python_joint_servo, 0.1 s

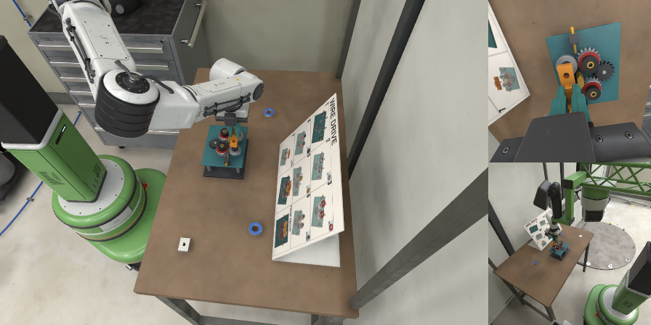R joints 64 90 -121 116 -105 63 -31, 661 -63 153, 0 0 -100, -100 5 0, 11. Torso joints 607. Base. Camera 781 -702 935, -9 55 -83, 100 7 -6
arm.servo_j([1.110, 1.565, -2.110, 2.024, -1.833, 1.091, -0.541])
arm.gripper.move(0.011)
torso.move(0.607)
base.move(0.000, 0.000, 0.000)

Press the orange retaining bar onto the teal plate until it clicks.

arm.servo_j([1.108, 1.559, -2.115, 2.018, -1.839, 1.088, -0.541])
arm.gripper.move(0.000)
